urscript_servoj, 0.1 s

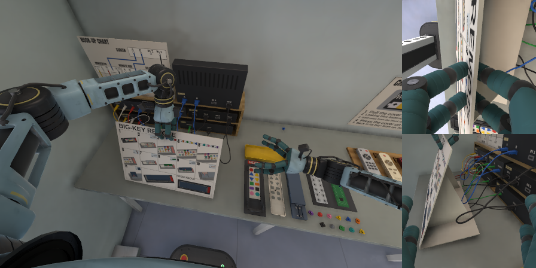R joints 64 63 -106 88 13 48 135, 475 -162 1035, 27 95 -17, 96 -28 0, 112, tips 19 -66 131, 19 66 131, -19 67 131, -19 -66 131. L joints 84 37 -95 79 -83 93 41, 487 195 1054, -28 1 -96, 96 -2 -28, 0, tips 19 6 130, 19 -7 130, -19 -8 128, -19 5 131. Torso joints 856. Base. Head 9 52. Camera 129 11 1550, 61 9 -79, 15 -99 0
servoj([1.1085, 1.0984, -1.8464, 1.5331, 0.2268, 0.8339, 2.3488]) # right
rq_move(0) # right
set_thumb([0.019, -0.066, 0.131]) # right
set_index([0.019, 0.066, 0.131]) # right
set_middle([-0.019, 0.067, 0.131]) # right
set_ring([-0.019, -0.066, 0.131]) # right
servoj([1.4648, 0.6395, -1.6539, 1.3799, -1.4455, 1.6195, 0.7163]) # left
rq_move(255) # left
set_thumb([0.019, 0.006, 0.130]) # left
set_index([0.019, -0.007, 0.130]) # left
set_middle([-0.019, -0.008, 0.128]) # left
set_ring([-0.019, 0.005, 0.131]) # left
set_torso([0.856])
set_base([0.000, 0.000, 0.0000])
set_head([0.1503, 0.9003])

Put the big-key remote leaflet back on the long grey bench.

servoj([1.4659, 0.6219, -1.6515, 1.3446, -1.4435, 1.6242, 0.7031]) # left
rq_move(254) # left
set_thumb([0.019, -0.008, 0.123]) # left
set_index([0.018, 0.021, 0.111]) # left
set_middle([-0.019, 0.016, 0.112]) # left
set_ring([-0.019, -0.022, 0.113]) # left
set_base([0.000, 0.000, 0.0001])
